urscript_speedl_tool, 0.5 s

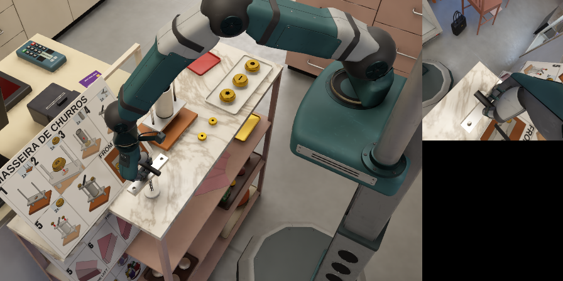R -177 994 691, 32 80 51, -43 60 -68, 8, tips 15 33 125, 21 56 125, 4 57 124. Base. Camera 1135, 0 78 62, 100 0 0

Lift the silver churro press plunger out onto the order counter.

speedl(in_tool([0.000, 0.000, 0.000, 0.00, 0.00, 0.00]), a=5)
rq_move(156)
set_thumb([-0.001, -0.052, 0.005])
set_index([0.001, 0.045, 0.004])
set_middle([0.000, 0.037, 0.002])
set_base([0.000, 0.000, 0.000])
